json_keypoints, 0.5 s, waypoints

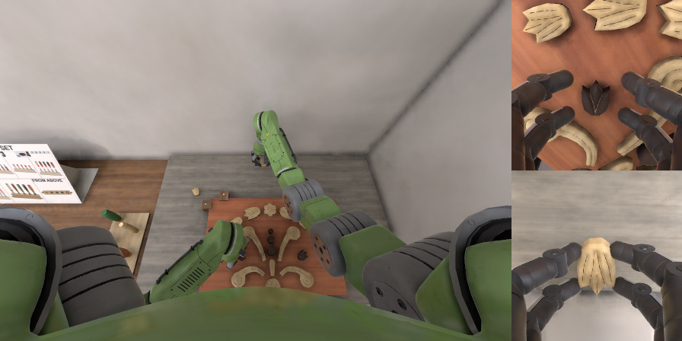R 581 -36 76, 0 0 -100, -5 100 0, 21, tips 18 -19 145, 18 18 145, -18 22 146, -18 -22 146. L 192 73 75, 0 -1 -100, 83 -56 0, 40, tips 18 28 146, 18 -28 147, -18 -28 147, -18 28 147. Base. Head 0 60. Camera 99 1 835, 49 0 -87, 0 -100 0
{"right": {"points": [581.1, -36.3, 195.6, 582.0, -57.0, 75.6, 580.0, -15.9, 75.5], "thumb": [18.3, -18.9, 145.2], "index": [18.4, 18.2, 145.2], "middle": [-18.4, 21.6, 146.1], "ring": [-18.4, -22.0, 146.4]}, "left": {"points": [192.7, 73.8, 195.3, 217.1, 56.2, 75.4, 167.8, 89.8, 75.3], "thumb": [18.4, 27.8, 146.3], "index": [18.4, -27.9, 146.6], "middle": [-18.4, -28.1, 146.6], "ring": [-18.4, 28.3, 146.8]}, "base": [0.0, 0.0, 0.000], "head": [-0.001, 1.052]}

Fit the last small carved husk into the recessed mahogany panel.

{"right": {"points": [580.5, -37.4, 195.9, 581.2, -50.5, 75.9, 579.8, -24.2, 75.9], "thumb": [18.2, -6.1, 140.4], "index": [18.4, -0.3, 137.7], "middle": [-18.4, -1.5, 137.1], "ring": [-18.4, 2.2, 136.2]}, "left": {"points": [190.9, 73.1, 195.5, 215.9, 55.9, 75.6, 166.7, 89.4, 75.3], "thumb": [18.4, 27.7, 146.3], "index": [18.4, -27.8, 146.6], "middle": [-18.4, -28.7, 146.4], "ring": [-18.4, 27.9, 146.8]}, "base": [-41.6, -69.6, 0.002]}
